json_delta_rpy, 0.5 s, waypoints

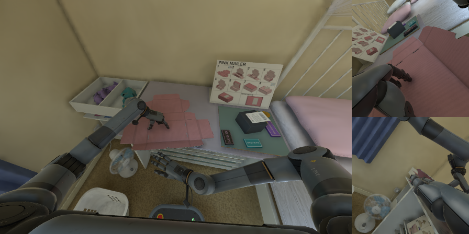R 323 61 708, 22 36 -91, 47 78 42, 28, tips 58 103 74, 33 143 96, 6 153 101, -22 144 97. L 567 132 774, 1 -3 -100, -21 98 -3, 73, tips 16 17 119, 29 -102 125, 6 -44 75, -13 -40 66. Base. Head 3 48. Camera 125 3 1364, 67 4 -74, 5 -100 0

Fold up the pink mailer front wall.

{"right": {"position": {"x": 23.9, "y": 3.3, "z": 6.0}, "rotation": {"roll": 0.0, "pitch": 0.1, "yaw": 0.0}, "thumb": {"thumb_x": 0.7, "thumb_y": 0.2, "thumb_z": -0.2}, "index": {"index_x": 0.4, "index_y": 0.3, "index_z": 0.9}, "middle": {"middle_x": 0.0, "middle_y": -0.3, "middle_z": 0.5}, "ring": {"ring_x": -0.2, "ring_y": 0.4, "ring_z": -0.7}}, "left": {"position": {"x": -0.6, "y": 3.7, "z": -13.4}, "rotation": {"roll": 2.2, "pitch": 0.6, "yaw": -0.1}, "grip": 0.61, "thumb": {"thumb_x": -0.4, "thumb_y": -0.5, "thumb_z": 0.5}, "index": {"index_x": -0.9, "index_y": 12.0, "index_z": 2.6}, "middle": {"middle_x": 0.0, "middle_y": 0.0, "middle_z": 0.1}, "ring": {"ring_x": -0.1, "ring_y": 0.0, "ring_z": 0.1}}, "base": {"forward": -0.1, "left": 0.0, "turn_left": 0.0}, "head": {"pan": 0.2, "tilt": 0.0}}
